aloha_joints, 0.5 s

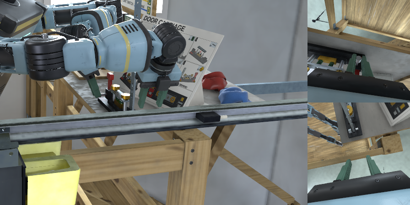R joints 125 32 -90 64 -64 95 -84, 594 -198 108, -18 33 -93, 88 48 0, 45. L joints 126 18 -96 126 80 -98 136, 395 63 38, 34 18 -92, -48 88 0, 17. Torso joints 410. Base. Camera 674 -1553 555, -5 95 -31, 99 8 8
[2.204, 0.308, -1.684, 2.191, 1.393, -1.712, 2.365, 0.15, 2.175, 0.557, -1.568, 1.111, -1.109, 1.664, -1.471, 0.41, 0.410, 0.000, 0.000, 0.000]

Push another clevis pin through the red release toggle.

[2.204, 0.318, -1.685, 2.184, 1.388, -1.708, 2.348, 0.00, 2.174, 0.557, -1.568, 1.111, -1.109, 1.664, -1.471, 0.41, 0.410, 0.000, 0.000, 0.000]
